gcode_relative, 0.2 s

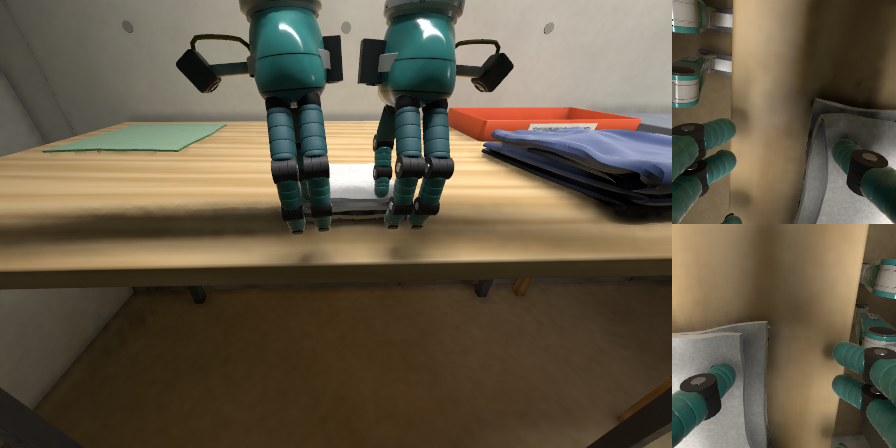R 428 -59 39, -10 5 -99, -99 -11 10, 62, tips 0 -40 146, 12 39 147, -12 39 147. L 418 28 41, -10 -8 -99, 99 10 -11, 61, tips 0 40 146, 12 -39 147, -12 -39 147. Base. Head 0 32. Camera 188 0 155, 85 0 -53, 0 -100 0

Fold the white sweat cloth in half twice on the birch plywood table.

T1 G91 G1 X-1.8 Y1.6 Z-0.1 A0.0 B0.0 C0.0 S62.0
T2 G91 G1 X-1.7 Y1.9 Z-0.5 A0.0 B0.5 C0.0 S61.8
